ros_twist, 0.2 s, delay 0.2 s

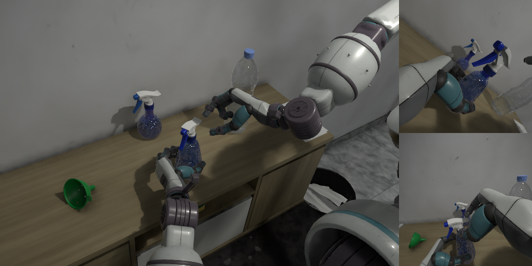R 626 156 235, 37 65 -67, 93 -22 29, 23, tips 22 28 153, 23 88 155, 9 54 92. L 666 203 70, 41 -86 -30, -90 -43 0, 74, tips 22 -9 154, 30 -101 155, 6 -107 155. Camera 30 639 889, 59 -44 -68, -54 -84 7

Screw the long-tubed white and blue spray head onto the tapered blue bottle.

right_twist: {linear: {x: 0.025, y: 0.022, z: 0.033}, angular: {x: -0.71, y: 0.13, z: 0.48}}
right_gripper: {position: 0.023}
right_thumb: {thumb_x: 0.000, thumb_y: 0.000, thumb_z: 0.000}
right_index: {index_x: 0.000, index_y: 0.000, index_z: 0.000}
right_middle: {middle_x: 0.000, middle_y: 0.000, middle_z: 0.000}
left_twist: {linear: {x: 0.000, y: 0.000, z: 0.000}, angular: {x: 0.00, y: 0.00, z: 0.00}}
left_gripper: {position: 0.060}
left_thumb: {thumb_x: 0.000, thumb_y: 0.000, thumb_z: 0.000}
left_index: {index_x: 0.000, index_y: 0.000, index_z: 0.000}
left_middle: {middle_x: 0.000, middle_y: 0.000, middle_z: 0.000}
